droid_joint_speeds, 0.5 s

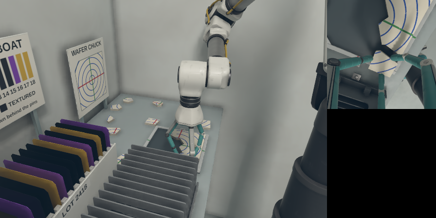R joints -1 66 -58 135 30 -75 -76, 239 -267 833, 0 1 -100, -81 59 1, 47, tips 0 -29 199, 27 16 199, -26 15 199. Torso joints 539. Base. Camera 458 304 1337, -21 -86 -47, -97 23 1

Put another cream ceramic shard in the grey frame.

[0.02, -0.03, -0.01, -0.05, 0.01, 0.00, -0.02, 0.81, 0.000, 0.000, 0.000, -0.002, 0.002, 0.000, 0.002, 0.003, 0.000, 0.000, 0.000, 0.000, 0.000]
